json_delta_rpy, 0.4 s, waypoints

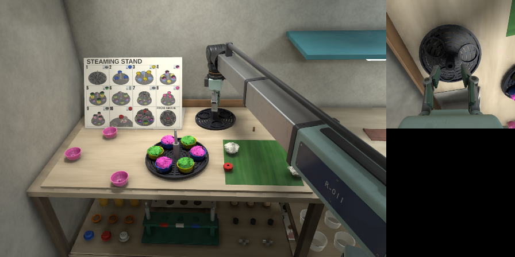R 622 -734 882, 0 0 -100, -17 98 0, 46. Base. Camera 272 268 1456, 35 -76 -55, -91 -40 -3

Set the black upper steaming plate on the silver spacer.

{"arm": {"position": {"x": 0.9, "y": -0.5, "z": -37.4}, "rotation": {"roll": -0.2, "pitch": 0.0, "yaw": 0.0}}, "base": {"forward": 0.0, "left": 0.1, "turn_left": 0.0}}
